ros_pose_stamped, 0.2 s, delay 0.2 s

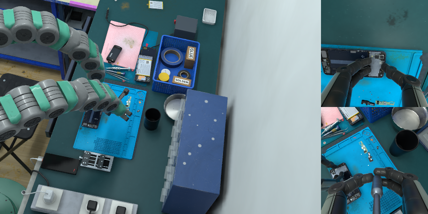R 722 55 115, 34 25 -91, 57 -82 0, 0, tips 0 -10 130, 12 6 131, -12 9 131. L 643 184 27, 0 -1 -100, 44 90 -1, 21, tips 0 24 145, 12 -14 147, -12 -15 147. Camera 455 -762 1531, 26 48 -84, 95 -29 13
right_pose: {position: {x: 0.7224, y: 0.0548, z: 0.1154}, orientation: {x: -0.932, y: -0.292, z: -0.206, w: 0.067}}
right_gripper: {position: 0.0002}
right_thumb: {thumb_x: 0.0000, thumb_y: -0.0095, thumb_z: 0.1296}
right_index: {index_x: 0.0115, index_y: 0.0062, index_z: 0.1310}
right_middle: {middle_x: -0.0115, middle_y: 0.0094, middle_z: 0.1310}
left_pose: {position: {x: 0.6432, y: 0.1839, z: 0.0272}, orientation: {x: -0.224, y: -0.975, z: 0.004, w: 0.000}}
left_gripper: {position: 0.0209}
left_thumb: {thumb_x: 0.0000, thumb_y: 0.0236, thumb_z: 0.1455}
left_index: {index_x: 0.0115, index_y: -0.0144, index_z: 0.1472}
left_middle: {middle_x: -0.0115, middle_y: -0.0145, middle_z: 0.1472}

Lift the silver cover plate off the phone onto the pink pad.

right_pose: {position: {x: 0.7224, y: 0.0550, z: 0.1155}, orientation: {x: -0.931, y: -0.292, z: -0.206, w: 0.067}}
right_gripper: {position: 0.0000}
right_thumb: {thumb_x: 0.0000, thumb_y: -0.0077, thumb_z: 0.1273}
right_index: {index_x: 0.0115, index_y: 0.0041, index_z: 0.1296}
right_middle: {middle_x: -0.0115, middle_y: 0.0058, middle_z: 0.1288}
left_pose: {position: {x: 0.6432, y: 0.1839, z: 0.0268}, orientation: {x: -0.223, y: -0.975, z: 0.004, w: 0.000}}
left_gripper: {position: 0.0061}
left_thumb: {thumb_x: 0.0000, thumb_y: 0.0171, thumb_z: 0.1435}
left_index: {index_x: 0.0115, index_y: -0.0091, index_z: 0.1452}
left_middle: {middle_x: -0.0115, middle_y: -0.0093, middle_z: 0.1453}
